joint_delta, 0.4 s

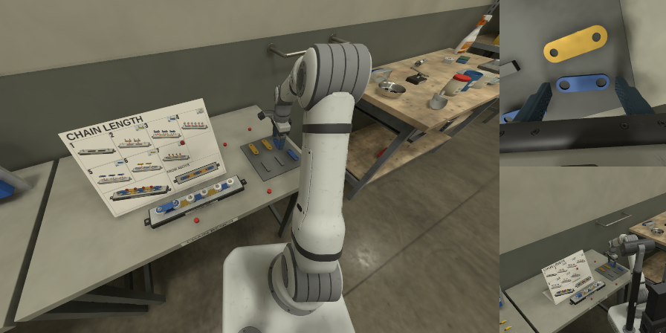R joints 4 29 98 -1 53 -101, 606 -41 890, 0 -1 -100, 99 13 0, 84. Torso joints 406. Base. Camera 1 144 1434, 64 -5 -77, -8 -100 0

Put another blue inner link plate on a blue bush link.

R500508505500486500499 B500500500
